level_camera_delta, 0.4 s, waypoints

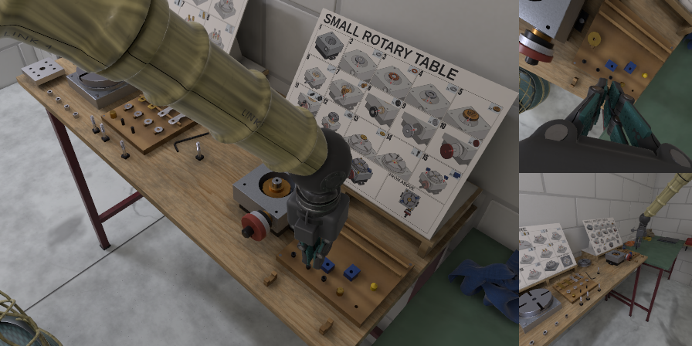R 99 664 468, 9 99 8, 87 -3 -50, 7. Base. Camera 1650, 0 71 70, 100 0 0

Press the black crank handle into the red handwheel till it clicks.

R390497547535504470493
